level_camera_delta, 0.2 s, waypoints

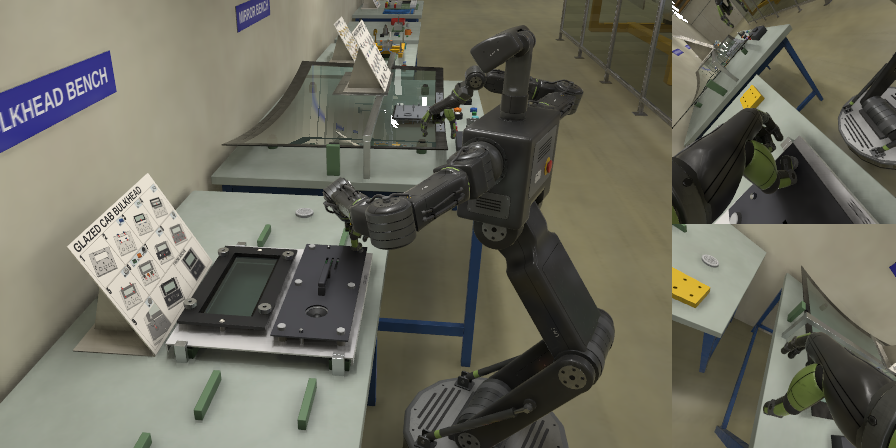R 343 648 2056, 0 100 0, -93 0 37, 81, tips 15 -1 125, 24 94 126, 7 95 125, -10 40 66, -21 40 59. L 57 775 1478, 1 100 3, -39 3 -92, 14, tips 17 -27 106, 17 -68 108, 7 -43 74, -10 -41 65, -21 -40 59. Base. Camera 846, -1 43 90, 100 1 0

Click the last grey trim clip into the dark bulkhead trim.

R500500500500500500499t500499500m500500500r500500500l500500500 L500503500500500500501t500501501i500499500m500500500r500501501l500500500 B500500500
